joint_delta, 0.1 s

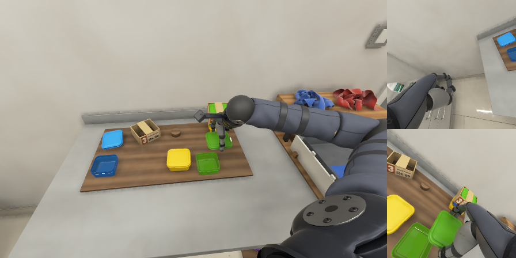R joints 33 80 -36 125 47 -79 71, 470 -397 113, 1 0 -100, 89 -47 1, 83, tips 15 -3 124, 24 95 125, 6 95 125, -10 43 56, -22 42 51. L joints 74 64 -44 110 70 -95 37, 528 332 277, -3 0 -100, -100 -2 3, 0, tips 33 -78 95, 28 -110 122, 5 -40 64, -10 -37 59, -22 -38 55. Torso joints 661. Base. Head -34 40. Camera 120 -48 563, 63 -43 -64, -56 -83 0

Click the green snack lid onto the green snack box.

R492503496502493509508485t500514501i499493501m500495500r500500500l500500500 L500501500501500500500500t500500500i500500500m500500501r500500500l500500500 B500500500
